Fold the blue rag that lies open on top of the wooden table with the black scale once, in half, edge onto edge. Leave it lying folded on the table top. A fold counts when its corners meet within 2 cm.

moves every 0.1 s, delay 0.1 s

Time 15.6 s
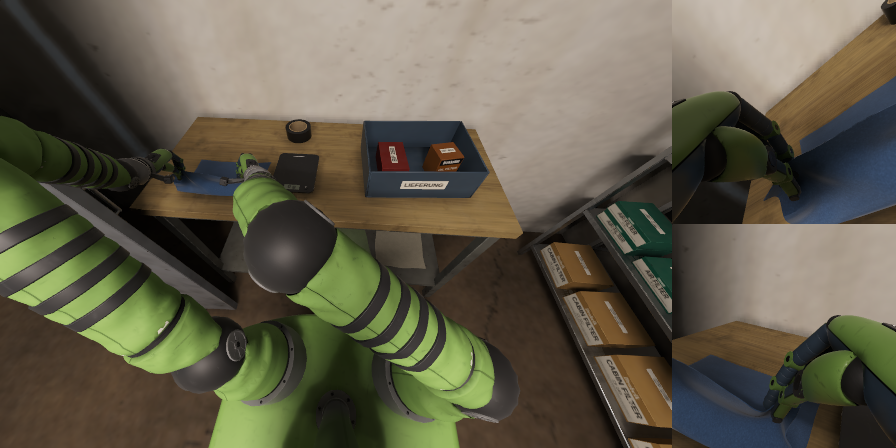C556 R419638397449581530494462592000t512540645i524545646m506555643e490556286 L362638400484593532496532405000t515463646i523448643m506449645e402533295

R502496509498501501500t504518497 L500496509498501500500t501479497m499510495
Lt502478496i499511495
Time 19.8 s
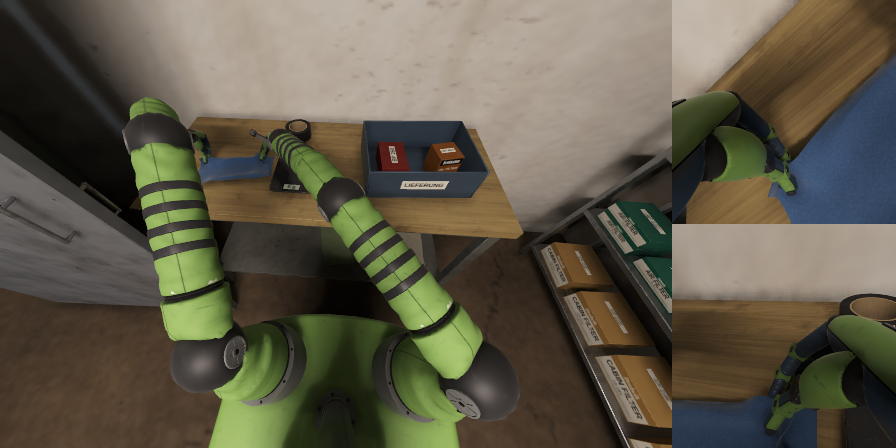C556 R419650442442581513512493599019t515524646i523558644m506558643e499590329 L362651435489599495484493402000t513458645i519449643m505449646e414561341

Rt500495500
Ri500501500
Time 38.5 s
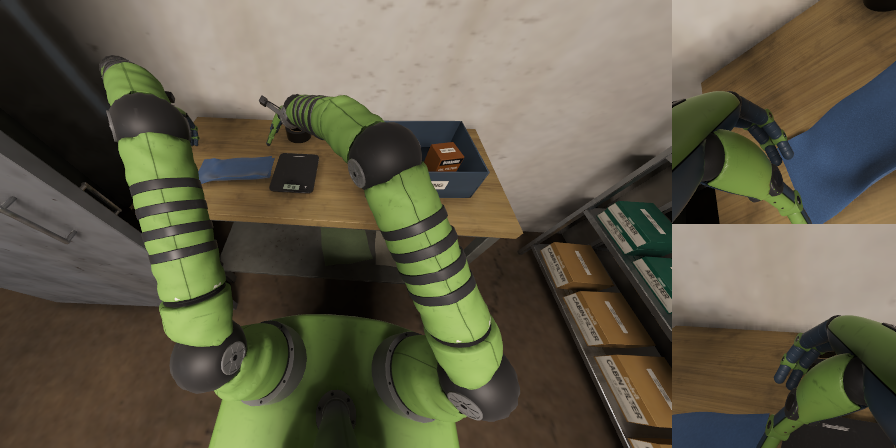C556 R442622431442581513512493599058t514504646i523577644m506577644e518555317 L370624418499597474496474404057t515495646i523423644m506423644e424554335

L505492489
hold
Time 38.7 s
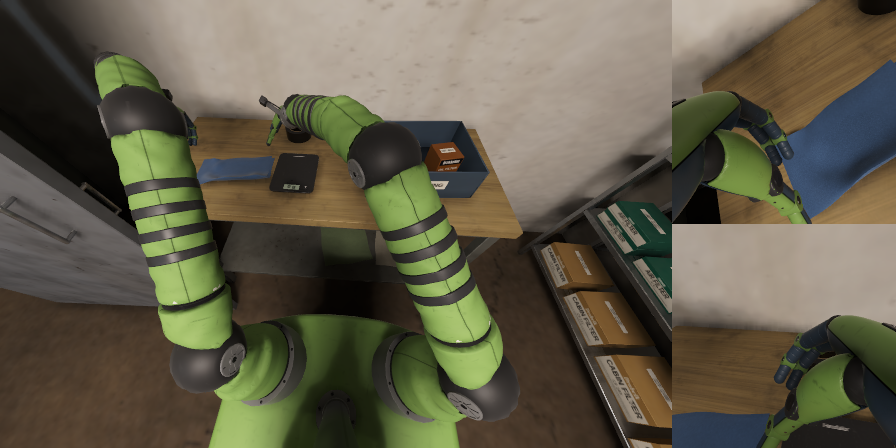C556 R442622431442581513512493599058t514504646i523577644m506577644e518555317 L371622415499596474496474404057t515495646i523423644m506423644e426550332

hold
hold
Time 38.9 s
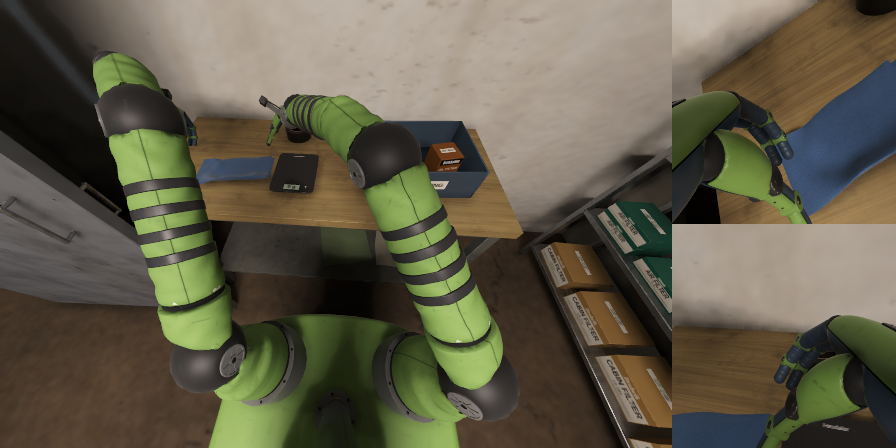C556 R442622431442581513512493599058t514504646i523577644m506577644e518555317 L372622415499596474496474404057t515495646i523423644m506423644e427549331

hold
hold
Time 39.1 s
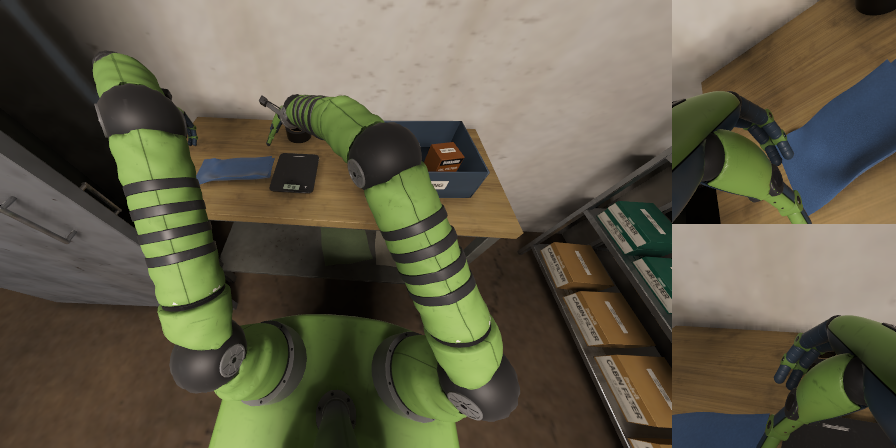C556 R442622431442581513512493599058t514504646i523577644m506577644e518555317 L372622415499596473496473404057t515495646i523423644m506423644e427549331

hold
hold
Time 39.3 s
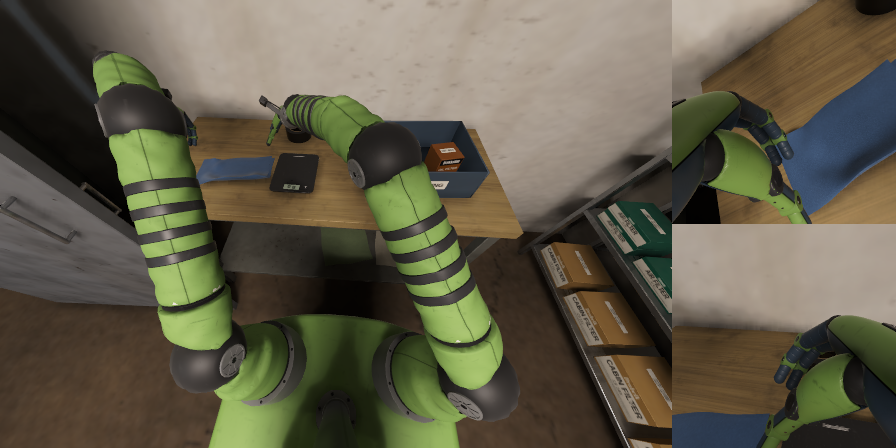C556 R442622431442581513512493599058t514504646i523577644m506577644e518555317 L372622415499596473496473404057t515495646i523423644m506423644e427549331

hold
hold
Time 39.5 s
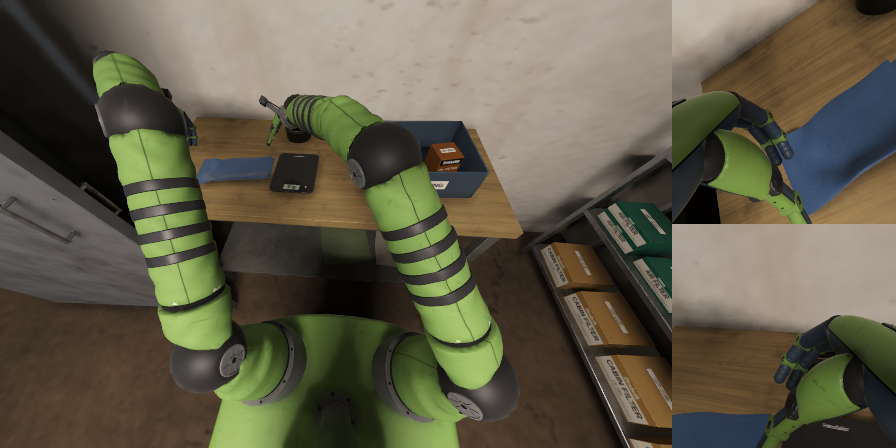C556 R442622431442581513512493599058t514504646i523577644m506577644e518555317 L372622415499596473496473404057t515495646i523423644m506423644e427549331

done
